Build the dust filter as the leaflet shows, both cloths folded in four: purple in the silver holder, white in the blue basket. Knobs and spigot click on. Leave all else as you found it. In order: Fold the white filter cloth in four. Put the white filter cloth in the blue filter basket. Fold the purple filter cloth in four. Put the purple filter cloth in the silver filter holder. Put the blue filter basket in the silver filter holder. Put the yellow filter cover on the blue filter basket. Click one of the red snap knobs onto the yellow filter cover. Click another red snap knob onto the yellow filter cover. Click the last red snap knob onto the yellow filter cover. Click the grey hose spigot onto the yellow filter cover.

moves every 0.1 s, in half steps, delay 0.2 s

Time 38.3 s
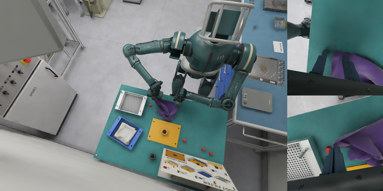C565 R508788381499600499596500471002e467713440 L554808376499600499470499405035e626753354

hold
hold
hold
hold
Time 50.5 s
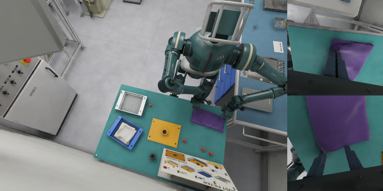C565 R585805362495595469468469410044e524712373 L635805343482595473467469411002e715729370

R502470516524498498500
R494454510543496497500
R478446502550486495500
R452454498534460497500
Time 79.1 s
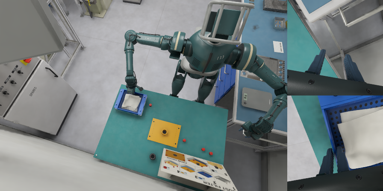C565 R465795402499600500470500405014e470713472 L656783309499600500554501416044e709731363

R500500500500500500534
hold
hold
hold
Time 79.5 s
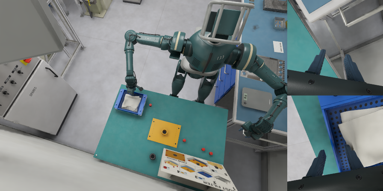C565 R465795402499600500470500405050e470713472 L656783309499600500554501416044e709731363

hold
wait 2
R500498500
R500478500
R501450496
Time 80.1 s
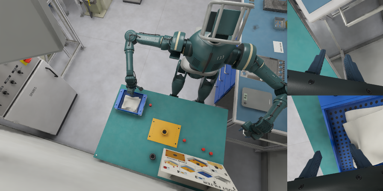C565 R465795402499600500470500405066e470713472 L656783309499600500554501416044e709731363

R519436472
R542440441
R564460413
R574482397
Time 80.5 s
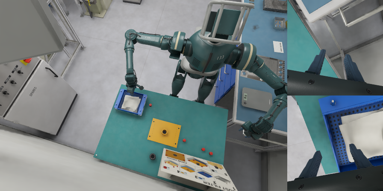C565 R468785398499600500470499405066e470713472 L656783309499600500554500416044e709731363

R577494393
R577498393e496498375
R577496393
R577494393
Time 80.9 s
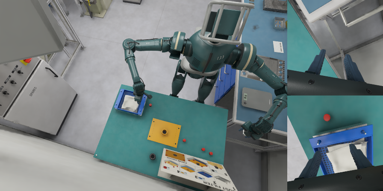C565 R483781377499600500470500405066e466714452 L656783309499600500554500416044e709731363

R579496392
R579496392
R577496393500500500500
R576496395
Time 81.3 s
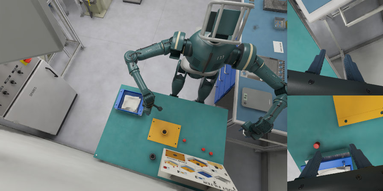C565 R499780354499600500470500405066e470714426 L656783309499600500554500416044e709731363

R577498395e568500397
R577500395e579502400
R565530408e579518415
R549568429e572536435
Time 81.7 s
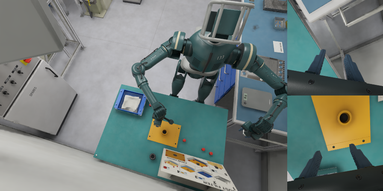C565 R515780332499600501470501405066e482714402 L656783309499600500554500416044e709730363

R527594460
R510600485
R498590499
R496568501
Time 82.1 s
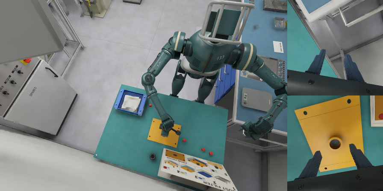C565 R524793319499600501470501405066e497720387 L656783309499600500554501416044e709731363

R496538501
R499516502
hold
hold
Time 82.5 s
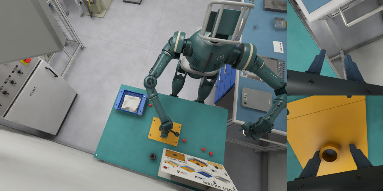C565 R524806319499600501470500405066e500728387 L656783309499600500554501416044e709730363

R505500509
R508500516
R506500515
R502500506
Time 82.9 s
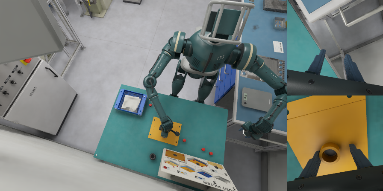C565 R524806321499600501470500405066e499728387 L656783309499600500554501416044e709731363

hold
hold
R499500498500500500460
R499500498500500500460
R499500498500500500460
